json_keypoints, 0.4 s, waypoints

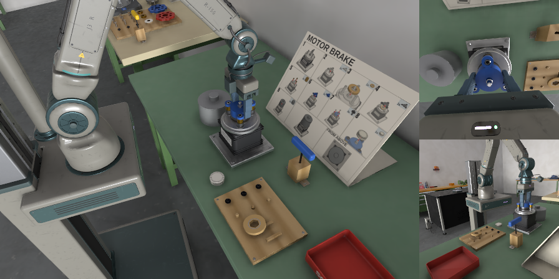R 502 9 155, 0 0 -100, 17 -99 0, 59. Base. Camera 247 -672 737, 15 70 -70, 95 -29 -8
{"arm": {"points": [502.7, 8.9, 275.1, 495.8, 47.8, 155.1, 508.9, -30.1, 155.1]}, "base": [0.0, 0.0, 0.000]}

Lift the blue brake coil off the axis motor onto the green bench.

{"arm": {"points": [502.9, 8.7, 285.1, 496.5, 42.9, 165.1, 508.1, -25.2, 165.0]}}
